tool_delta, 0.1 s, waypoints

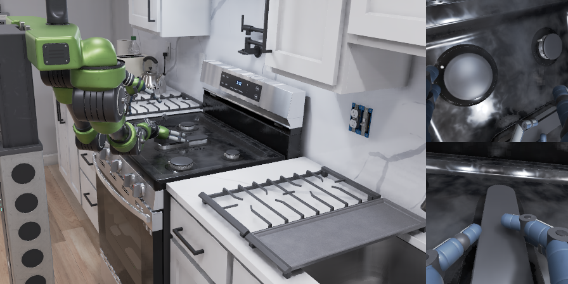R -116 713 2049, 83 34 44, 51 -17 -84, 34, tips 0 -26 145, 12 13 143, -12 36 147. L -305 604 2177, 29 89 34, 93 -34 9, 126, tips 0 75 145, 12 -74 147, -12 -74 147. Base. Camera 725, 1 34 94, 100 -3 0

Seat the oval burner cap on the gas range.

R494500496499499500485t500514496i500499499m500474493 L500500500500499500500t500499500 B500500500
